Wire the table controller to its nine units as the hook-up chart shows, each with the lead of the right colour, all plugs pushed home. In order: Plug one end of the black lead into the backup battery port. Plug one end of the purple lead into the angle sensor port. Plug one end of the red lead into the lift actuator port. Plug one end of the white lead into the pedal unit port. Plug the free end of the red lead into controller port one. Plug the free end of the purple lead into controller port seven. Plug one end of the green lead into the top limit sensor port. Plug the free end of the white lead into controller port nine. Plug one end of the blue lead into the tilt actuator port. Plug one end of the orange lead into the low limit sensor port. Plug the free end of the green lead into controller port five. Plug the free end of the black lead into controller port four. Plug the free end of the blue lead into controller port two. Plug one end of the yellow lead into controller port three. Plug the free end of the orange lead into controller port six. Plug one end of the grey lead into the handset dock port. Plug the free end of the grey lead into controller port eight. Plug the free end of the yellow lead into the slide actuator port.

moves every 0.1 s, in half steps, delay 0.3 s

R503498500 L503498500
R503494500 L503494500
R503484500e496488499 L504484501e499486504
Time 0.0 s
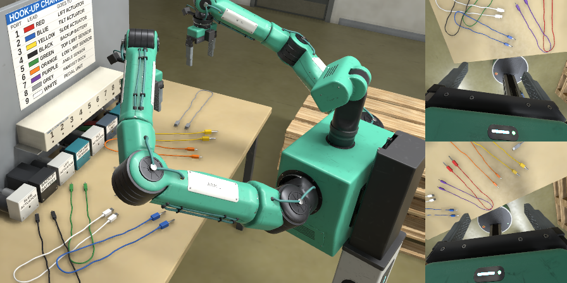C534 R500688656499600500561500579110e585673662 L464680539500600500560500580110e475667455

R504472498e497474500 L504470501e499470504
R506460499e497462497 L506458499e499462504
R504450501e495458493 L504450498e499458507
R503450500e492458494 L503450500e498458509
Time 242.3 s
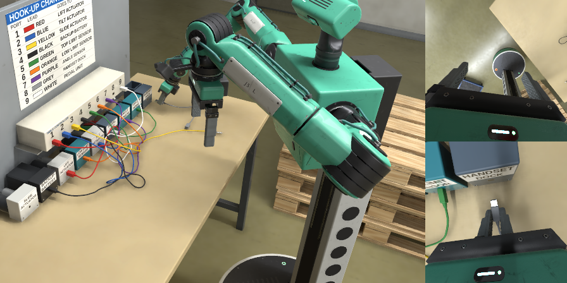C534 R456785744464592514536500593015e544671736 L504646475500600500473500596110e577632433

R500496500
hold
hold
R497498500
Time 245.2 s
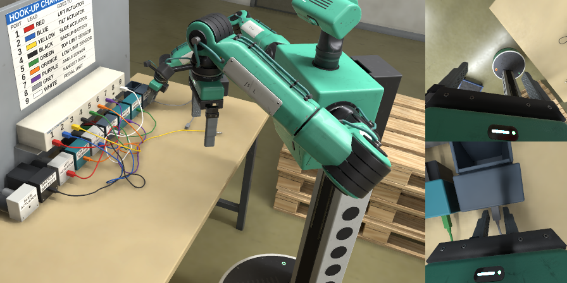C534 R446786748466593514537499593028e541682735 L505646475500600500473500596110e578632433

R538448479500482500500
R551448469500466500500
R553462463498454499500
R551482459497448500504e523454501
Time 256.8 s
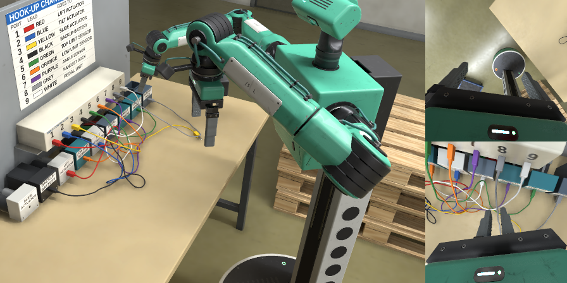C534 R446740688472596495485501599018e542674735 L504646475500600500473500596110e578632433

R572518494504444493500e521454499
R571520496504444493500e521460499
R569524497505444494500
R568526499507444495500
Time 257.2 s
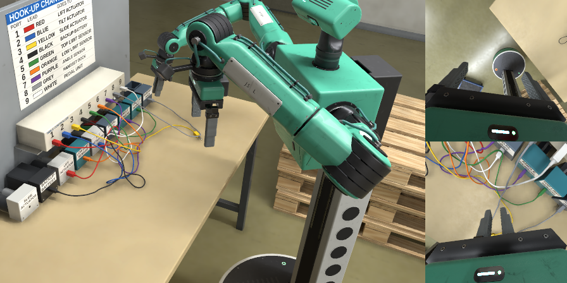C534 R462744686481597488444500583018e548658735 L505646474500600500473500596110e578632433

R568530499507444495500
R568532499507444495500
R565532499508444496500
R565532499507444498500
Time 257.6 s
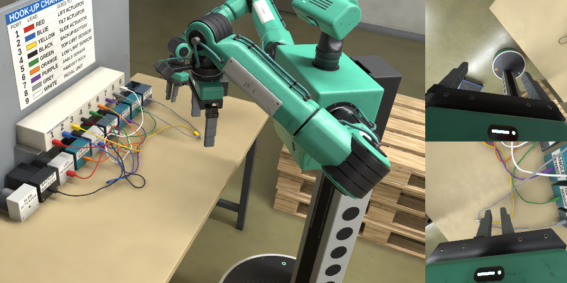C534 R475749685490599486417499556018e551652735 L504646474500600500473500596110e577633433

R565532499507444498500
R565534499508444499500
R561540498508444499500
R554546497507444501500
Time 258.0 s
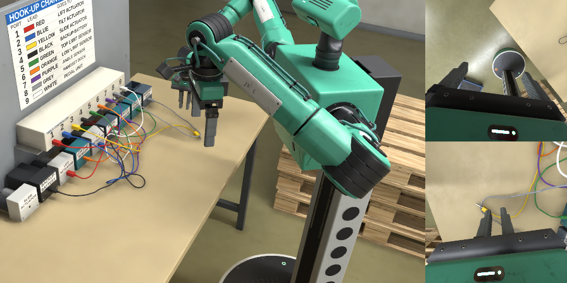C534 R491758685498600490401500511018e552647734 L505646475500600500473500596110e577633433

R546552494507446504500
R542560493507448504500
R531556494506458502500
R522544495504474501500
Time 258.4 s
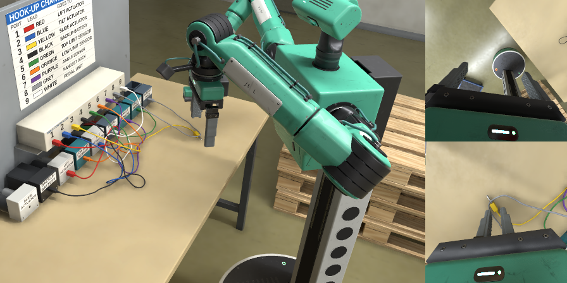C534 R501767685501600496404499473018e551648734 L505646474500600500473500596110e577633433

R513526497502488501500
R506510499
hold
hold
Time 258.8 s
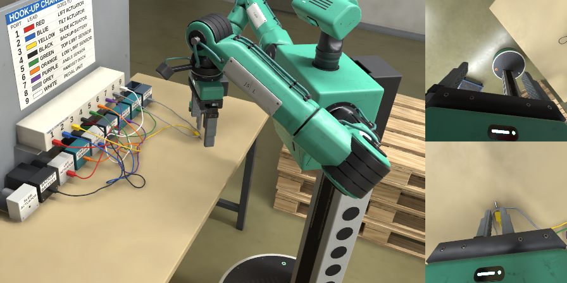C534 R507778683500600499415500448018e547656735 L504646475500600500473500596110e577633433

hold
R501516498
R502536501
R502550501
R502552501
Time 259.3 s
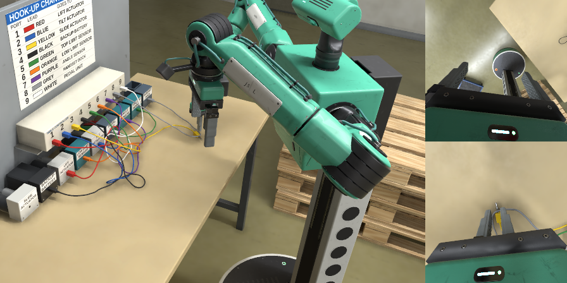C534 R507779683499600499415499447018e546659735 L505646474500600500473500596110e577633433

R503542500
R501526498
R501510498
hold
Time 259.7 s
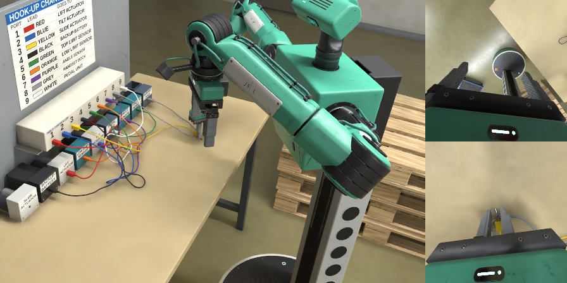C534 R507791684500600499415499448018e545669736 L504646475500600500473500596110e577633433

hold
R503498500500500500482
hold
hold
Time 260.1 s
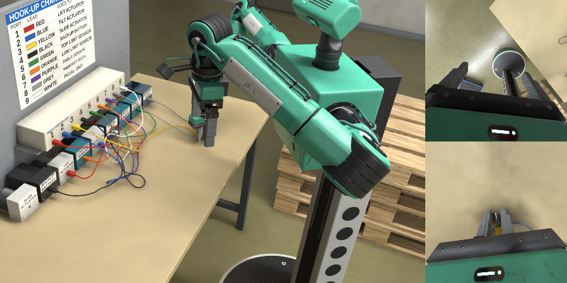C534 R507793683500600499415499448018e544670736 L505646474500600500473500596110e577633433

hold
R500498500
R497498495
R490498487
R481496479
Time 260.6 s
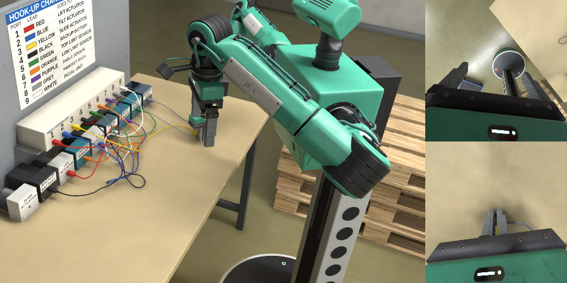C534 R507793683500600499415499448005e544670736 L505646474500600500473500596110e577633433

R474496471
R474498466
R476498463
R478498461
